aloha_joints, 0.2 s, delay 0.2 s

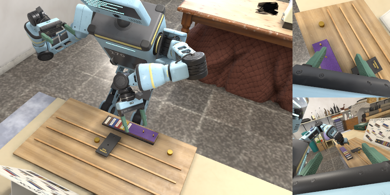R joints 62 45 21 138 -67 69 -4, 381 -208 1080, 34 94 -7, 94 -34 -4, 110. L joints 151 35 -119 116 -109 95 130, 546 261 855, 40 52 -76, 79 -61 0, 80. Torso joints 270. Camera 1271 534 1723, -71 -23 -67, -38 92 8
[2.627, 0.616, -2.075, 2.030, -1.902, 1.663, 2.272, 0.72, 1.085, 0.793, 0.360, 2.414, -1.161, 1.197, -0.078, 1.00, 0.270]

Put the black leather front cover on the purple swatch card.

[2.613, 0.647, -2.046, 2.064, -2.023, 1.518, 2.035, 0.72, 1.086, 0.794, 0.358, 2.415, -1.161, 1.197, -0.077, 1.00, 0.270]
